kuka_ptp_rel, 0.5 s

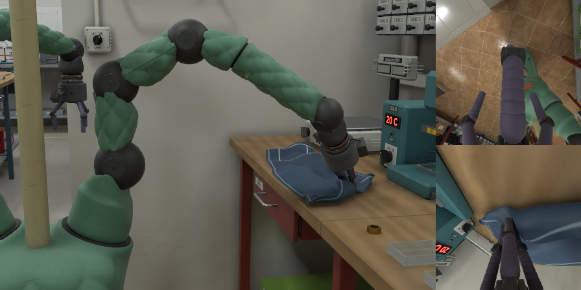R joints 105 -21 51 75 55 45 -1, 25 -754 902, 41 -47 -78, -52 59 -62, 7. L joints -33 27 11 82 -18 73 40, 493 -48 974, 0 0 -100, 0 -100 0, 102. Torso joints 61. Camera -1183 -184 1269, 96 -18 -21, -18 -98 1

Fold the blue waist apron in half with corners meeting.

R: PTP_REL {A1 2.13, A2 1.54, A3 -4.09, A4 -2.64, A5 -2.70, A6 4.30, A7 3.80}
R: GRIP(5.8)
